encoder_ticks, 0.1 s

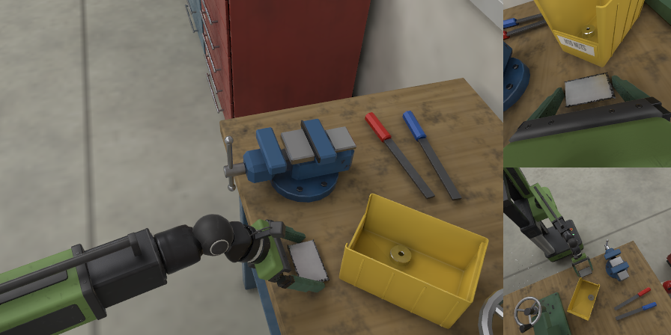R joints 80 89 -11 -43 15, 160 -788 897, 0 -74 -67, -100 0 0, 110. Torso joints 569. Camera -307 -556 1776, 64 -16 -75, -25 -97 -1
2953,89,1921,1556,2219,110,569

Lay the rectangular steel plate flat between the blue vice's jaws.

2954,89,1921,1556,2219,86,569
